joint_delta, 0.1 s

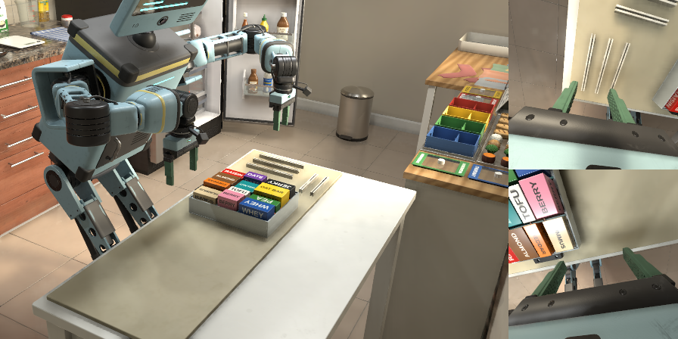R joints 129 44 -99 133 -86 84 -92, 368 -158 164, 0 0 -100, 0 -100 0, 104. L joints 138 70 -110 119 -85 85 -133, 433 351 167, 0 0 -100, -1 -100 0, 56. Torso joints 381. Base. Camera 1203 -1352 876, -41 81 -43, 88 47 5

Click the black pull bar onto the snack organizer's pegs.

R504536499503504510466500 L500500500499500500500500
